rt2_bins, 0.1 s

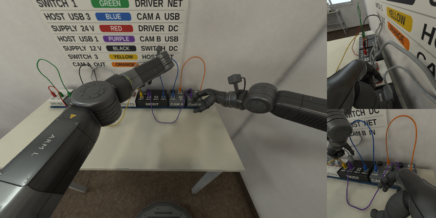R 526 -141 133, 1 71 -71, 100 -1 0, 47, tips 15 16 124, 24 78 125, 7 78 125, -10 41 65, -22 39 59. L 732 117 124, 48 8 -87, 7 -100 -5, 28, tips 15 -17 124, 15 -76 125, 6 -43 74, -10 -40 67, -21 -39 59. Base. Head 0 35. Camera 165 -1 467, 71 0 -70, 0 -100 0

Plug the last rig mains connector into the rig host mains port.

0 115 121 120 128 128 128 131 128 128 128 128 128 128 128 128 128 128 128 128 128 128 128 124 128 142 128 128 128 182 128 128 128 128 128 128 128 128 128 128 128 128 128 128 128 128 128 128 128 128
